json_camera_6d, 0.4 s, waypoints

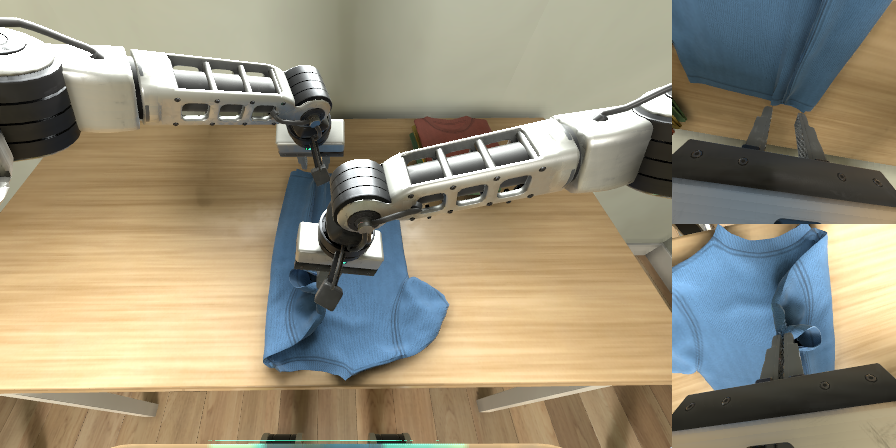R -17 90 493, -21 57 79, -98 -12 -17, 3. L -42 -123 619, 0 23 97, -100 0 0, 31. Base. Head 0 54. Camera 1324, 0 -58 -81
{"right": {"position": [-0.017, 0.090, 0.493], "rotation": [0.004, 0.812, -0.584, -0.978, -0.118, -0.171], "gripper": 0.003}, "left": {"position": [-0.042, -0.123, 0.619], "rotation": [0.001, 0.973, -0.230, -1.000, 0.001, -0.001], "gripper": 0.031}, "base": [0.000, 0.000, 0.000], "head": [-0.001, 0.950]}

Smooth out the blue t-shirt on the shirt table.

{"right": {"position": [0.005, 0.085, 0.507], "rotation": [0.004, 0.814, -0.580, -0.968, -0.143, -0.206], "gripper": 0.000}, "left": {"position": [-0.042, -0.123, 0.619], "rotation": [0.001, 0.973, -0.230, -1.000, 0.001, -0.001], "gripper": 0.031}, "base": [0.000, 0.000, 0.000], "head": [-0.001, 0.949]}
